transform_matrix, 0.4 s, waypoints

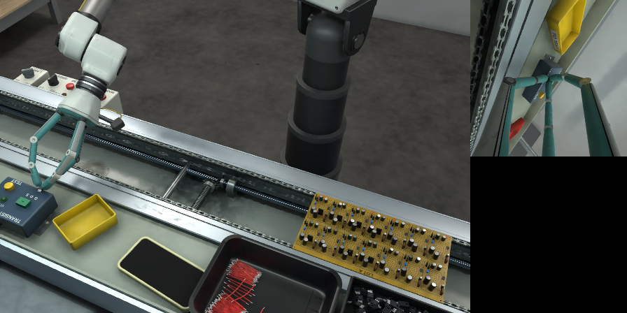R 591 -233 50, 81 31 -50, 47 18 87, 5, tips 0 -8 199, 8 5 199, -8 5 199. Base. Camera 735 469 730, -49 -51 -71, -72 69 0
matrix: -0.354 0.467 0.810 0.591 0.935 0.175 0.308 -0.233 0.002 0.867 -0.499 0.050; gripper: 0.005; thumb: 0.000 -0.008 0.199; index: 0.008 0.005 0.199; middle: -0.008 0.005 0.199
base: 0.000 0.000 0.000

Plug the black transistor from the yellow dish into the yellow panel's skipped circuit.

matrix: -0.354 0.466 0.811 0.590 0.935 0.174 0.309 -0.232 0.003 0.867 -0.497 0.057; gripper: 0.000; thumb: 0.000 -0.005 0.198; index: 0.002 0.001 0.197; middle: -0.002 0.001 0.197
